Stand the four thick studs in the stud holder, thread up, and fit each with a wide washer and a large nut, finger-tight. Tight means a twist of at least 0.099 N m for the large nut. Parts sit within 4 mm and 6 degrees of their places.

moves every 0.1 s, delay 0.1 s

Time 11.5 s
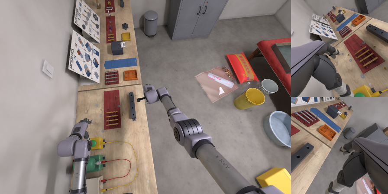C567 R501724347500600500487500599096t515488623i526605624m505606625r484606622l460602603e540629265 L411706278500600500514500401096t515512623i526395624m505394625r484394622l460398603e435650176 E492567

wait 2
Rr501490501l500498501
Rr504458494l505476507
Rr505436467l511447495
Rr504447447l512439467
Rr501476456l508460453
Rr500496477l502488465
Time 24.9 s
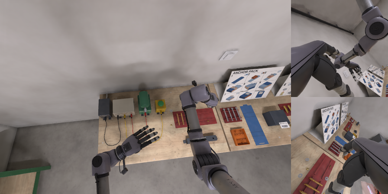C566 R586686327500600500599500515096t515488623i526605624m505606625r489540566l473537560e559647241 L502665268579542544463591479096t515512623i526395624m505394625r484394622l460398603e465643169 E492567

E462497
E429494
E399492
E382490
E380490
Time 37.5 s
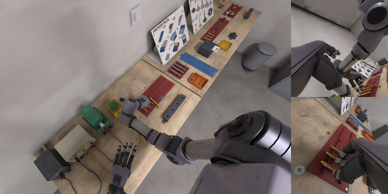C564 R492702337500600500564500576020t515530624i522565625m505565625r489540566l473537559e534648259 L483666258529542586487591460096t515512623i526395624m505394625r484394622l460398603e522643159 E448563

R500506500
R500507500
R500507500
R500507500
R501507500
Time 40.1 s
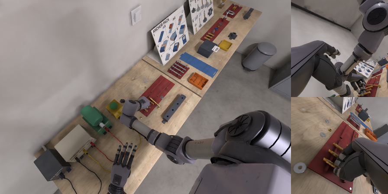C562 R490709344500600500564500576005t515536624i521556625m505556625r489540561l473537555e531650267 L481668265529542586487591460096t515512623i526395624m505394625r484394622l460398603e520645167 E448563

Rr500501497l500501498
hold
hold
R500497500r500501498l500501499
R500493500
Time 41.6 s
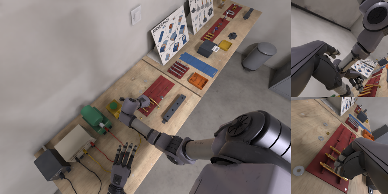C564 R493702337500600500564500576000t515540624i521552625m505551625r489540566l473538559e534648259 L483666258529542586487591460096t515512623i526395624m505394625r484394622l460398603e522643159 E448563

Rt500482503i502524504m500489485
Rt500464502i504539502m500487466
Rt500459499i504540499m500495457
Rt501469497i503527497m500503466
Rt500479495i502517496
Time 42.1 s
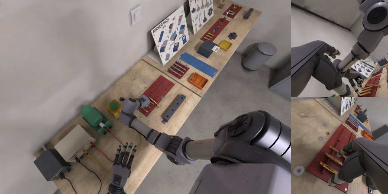C562 R490704344500600500564500576048t515503627i525593628m505539585r489540566l473538560e531650267 L481668265529542586487591460096t515512623i526395624m505394625r484394622l460398603e520645167 E448563

Rt500489497
Rm500501498
Rm500501499
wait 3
R501500499t500503501i500498500
R502500498t500506501i499494500
Rt500509501i499492500
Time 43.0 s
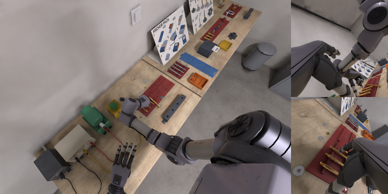C562 R490704344500600500564500576070t515488623i526602626m505543574r489540566l473538560e532650267 L481668265529542586487591460096t515512623i526395624m505394625r484394622l460398603e520645167 E448563

Rt500510500i499492499
Rt500510499i499492497
Rt500511495i499491493
Rt500511490i499490489
Rt500511486i499491486
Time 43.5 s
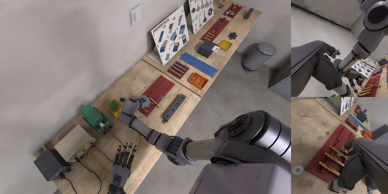C564 R493702336500600500564500576047t515504623i524587623m505543574r489540566l473538560e534648259 L483666258529542586487591460096t515512623i526395624m505394625r484394622l460398603e522643159 E448563

Rt500510488i499491490
Rt500510493i499491495
Rt500511498i499490499
Rt500511500i499489500
Rt500504500i500499500
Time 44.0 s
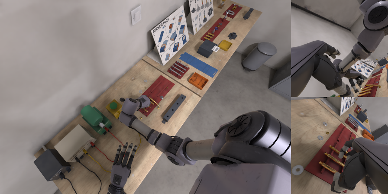C562 R491704344500600500564500576022t515520608i523571610m505543574r489540566l473538560e532650266 L481668265529542586487591460096t515512623i526395624m505394625r484394622l460398603e520645167 E448563

Rt500501499i500499499m500500499r500501499l500500499
Rt500496500i500498500m500500501r500501500l500499500
Rt500500501i500495500m500500501l500499500
Rt500503500m500500501l500500501
hold
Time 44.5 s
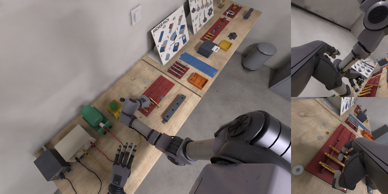C562 R491704344500600500564500576015t515524609i523565609m505543575r489541566l473537559e532650266 L481668265529542586487591460096t515512623i526395624m505394625r484394622l460398603e520645167 E448563

Rt500504499
Rt500499500
Rt500497503i500502504m500500502
Rt500489510i501514513m500503517
Rt500479515i502530516m500522540
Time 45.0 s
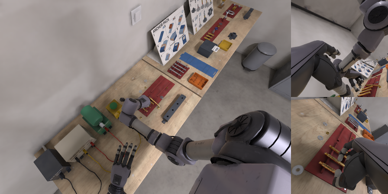C562 R491704344500600500564500576013t515526610i522565612m505543576r489541566l473537560e532650266 L481668265529542586487591460096t515512623i526395624m505394625r484394622l460398603e520645167 E448563

Rt500469512i503536510m500544545
Rt500475507i503528502m500554533
Rt500482500m500541512
Rm500523502
Rt500496499m500510499
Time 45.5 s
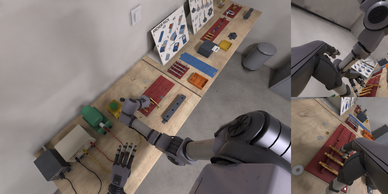C564 R493702336500600500564500576096t515491624i526605625m505599626r489541566l473537560e534648259 L483666258529542586487591460096t515512623i526395624m505394625r484394622l460398603e522643159 E448563

hold
hold
Rt500499500m500501500
Rt500505501i500499500m500499500
Rt500508501i500495500m500495500
R500501499t500512501i499493500m500492500
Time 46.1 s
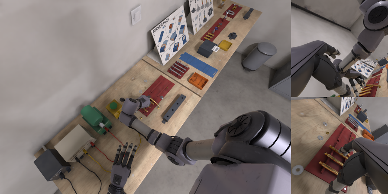C562 R491704344500600500564500576096t515490623i526602626m505605625r489541566l473537560e532650266 L481668265529542586487591460096t515512623i526395624m505394625r484394622l460398603e520645167 E448563

Rt500512501i499491500m500490500
Ri499491500m500489500
Ri499490500m500489500
Rt500501498i499489500m500489500
Rt500504499i499489500m500489500
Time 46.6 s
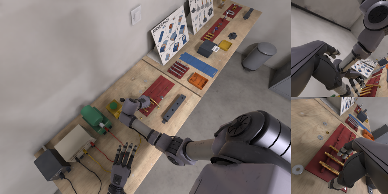C564 R493702336500600500564500576070t515504625i524588626m505590625r489541566l473537560e534648258 L483666258529542586487591460096t515512623i526395624m505394625r484394622l460398603e522643159 E448563

Rt500508500i499489500m500489500
Rt500510500i499489500m500489500
Rt500511500i499489500m500489500
Rt500510500i499489500m500488500
Rt500510500i499494500m500488500
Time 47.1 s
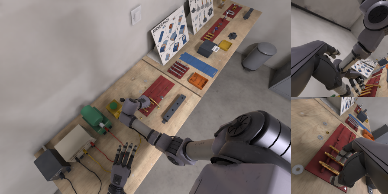C564 R493702336500600500564500576041t515516625i523571626m505572625r489541566l473537560e534648258 L483666258529542586487591460096t515512623i526395624m505394625r484394622l460398603e522643159 E448563

Rt500510500i499494500m500495500
Rt500511500i500496500m500496500
Rt500503499i500495499m500498499l500500499
Rt500501500i500498500m500499500
Rt500502500m500499500
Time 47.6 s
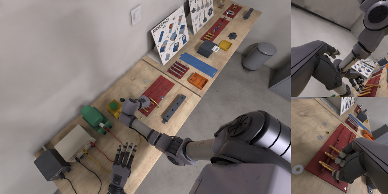C564 R493702336500600500564500576020t515528624i522562625m505563625r489541566l473538560e534648258 L483666258529542586487591460096t515512623i526395624m505394625r484394622l460398603e522643159 E448563

Rt500502500i500499500
Rt500507499i500497499m500497499r500500499l500500499
Rt500503500i500501500m500499500r500499500l500500501
Rl500500501
Ri500502500m500501500l500500501
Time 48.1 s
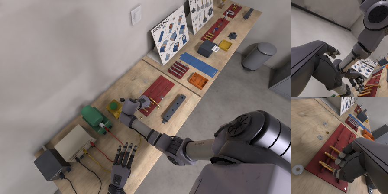C562 R491704344500600500564500576014t515532624i522561625m505561625r489540566l473537559e532650266 L481668265529542586487591460096t515512623i526395624m505394625r484394622l460398603e520645167 E448563

R500501500t500499500m500501500
hold
R500501499
R499501499
hold
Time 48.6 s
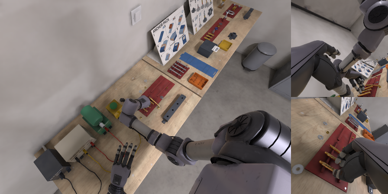C564 R493702336500600500564500576016t515531624i522562625m505562625r489540566l473537560e534648258 L483666258529542586487591460096t515512623i526395624m505394625r484394622l460398603e522643159 E448563

hold
R500500500
R500501500
hold
R500501500
hold
R500501499
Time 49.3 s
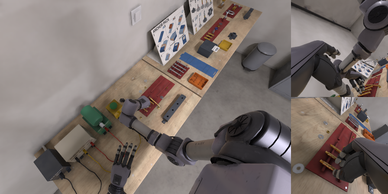C562 R491705343500600500564500576016t515531624i522562625m505562625r489540566l473537560e532650266 L481668265529542586487591460096t515512623i526395624m505394625r484394622l460398603e520645167 E448563

hold
hold
hold
R500503501
R500506501
R500507500
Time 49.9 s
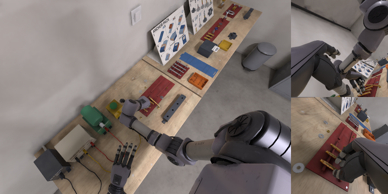C562 R491706343500600500564500576016t515531624i522562625m505562625r489540566l473537560e532650266 L481668265529542586487591460096t515512623i526395624m505394625r484394622l460398603e520645167 E448563

R500508500
R500508500
R500507500
R500505499
hold
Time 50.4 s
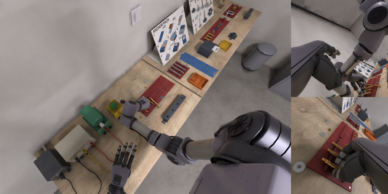C564 R493707336500600501565499576015t515531624i522562625m505560624r489540566l473537560e534648259 L483666258529542586487591460096t515512623i526395624m505394625r484394622l460398603e522643159 E448563

Rm500503502
hold
Rt500502500i500499500m500502502
Rt500505500i500496500m500498501
Rm500497501
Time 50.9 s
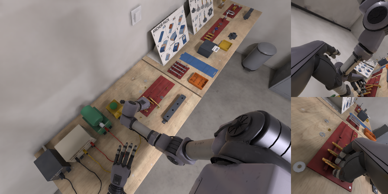C564 R493707336501600501565499576014t515532624i522562625m505560625r489540566l473537560e534648259 L483666258529542586487591460096t515512623i526395624m505394625r484394622l460398603e522643159 E448563

Rt500505500i500496500m500496501
Rt500505500i500496500m500495500
Rt500499500i500496500m500500499
R500500500
Rt501506498i500499499m500497498r500500499l500500499
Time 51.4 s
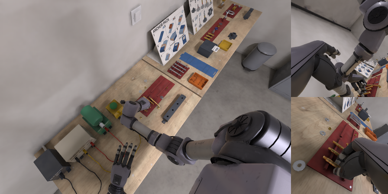C564 R493708336500600500564500576007t515535625i521557626m505557626r489540566l473537560e534648259 L483666258529542586487591460096t515512623i526395624m505394625r484394622l460398603e522643159 E448563

Rt501510497m500496499r500500497l500500497
hold
Rt500507498i500498499m500496499r500500497
Rt500505499i500497499r500500497l500500498
Rl500500498
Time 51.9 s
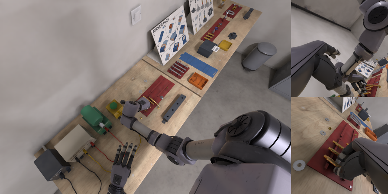C562 R491710343500600500564500576005t515537624i521558625m505556626r489540563l473537557e532650266 L481668265529542586487591460096t515512623i526395624m505394625r484394622l460398603e520645167 E448563

Rr500501498
hold
R500499500r500501498l500501499
R500496500
R500492499
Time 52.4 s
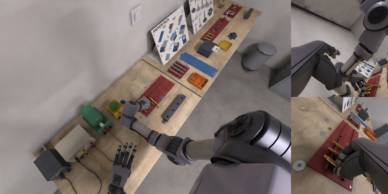C562 R491710343500600500564500576004t515537624i521557625m505556625r488541560l473538555e532650266 L481668265529542586487591460096t515512623i526395624m505394625r484394622l460398603e520645167 E448563

R499491499
R499491500
hold
R500498500
hold
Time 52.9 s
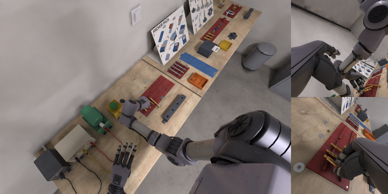C562 R490706343500600500564500576004t515537624i521557625m505555625r488541559l473538554e532650266 L481668265529542586487591460096t515512623i526395624m505394625r484394622l460398603e520645167 E448563

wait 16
R501497499503500504500
R503494499506500508500
R505493498508500509500
R504494498508500509500
R503494498508500510500
